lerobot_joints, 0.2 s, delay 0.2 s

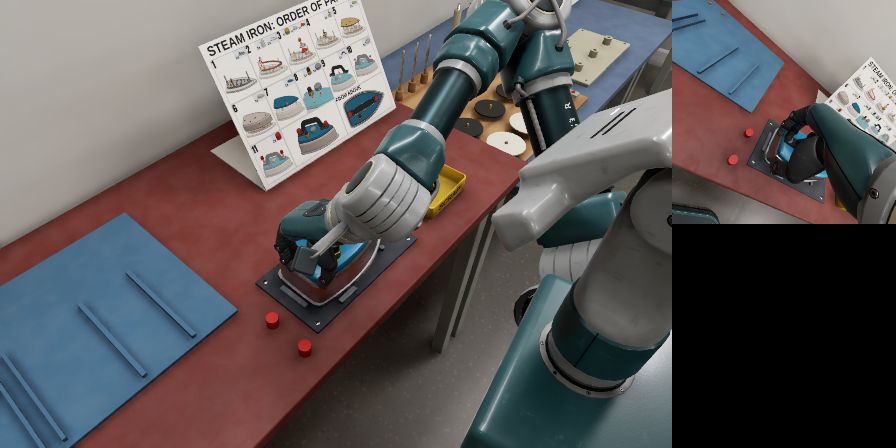R joints 135 34 -106 137 -93 82 -71, 386 -33 154, 1 0 -100, 99 -14 1, 36, tips 15 22 124, 24 72 125, 7 73 125, -10 40 66, -21 39 59. Torso joints 552. Base. Camera 113 308 707, 38 -57 -72, -83 -56 0
{"j1.pos": 134.7, "j2.pos": 34.2, "j3.pos": -106.0, "j4.pos": 136.8, "j5.pos": -93.2, "j6.pos": 82.3, "j7.pos": -71.5, "grip.pos": 37, "thumb_x.pos": 15.0, "thumb_y.pos": 21.6, "thumb_z.pos": 124.0, "index_x.pos": 23.7, "index_y.pos": 72.2, "index_z.pos": 125.3, "middle_x.pos": 6.6, "middle_y.pos": 72.6, "middle_z.pos": 125.4, "ring_x.pos": -9.7, "ring_y.pos": 40.2, "ring_z.pos": 65.6, "little_x.pos": -21.0, "little_y.pos": 38.9, "little_z.pos": 59.1, "t1.pos": 551.9, "forward.pos": 0.0, "left.pos": 0.0, "turn_left.pos": 0.0}

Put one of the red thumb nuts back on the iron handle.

{"j1.pos": 128.4, "j2.pos": 24.4, "j3.pos": -110.0, "j4.pos": 138.7, "j5.pos": -102.1, "j6.pos": 80.6, "j7.pos": -58.4, "grip.pos": 37, "thumb_x.pos": 14.9, "thumb_y.pos": 21.1, "thumb_z.pos": 124.0, "index_x.pos": 23.7, "index_y.pos": 72.2, "index_z.pos": 125.2, "middle_x.pos": 6.6, "middle_y.pos": 72.4, "middle_z.pos": 124.8, "ring_x.pos": -9.7, "ring_y.pos": 40.2, "ring_z.pos": 65.5, "little_x.pos": -21.1, "little_y.pos": 38.9, "little_z.pos": 58.9, "t1.pos": 550.7, "forward.pos": 0.0, "left.pos": 0.0, "turn_left.pos": 0.0}
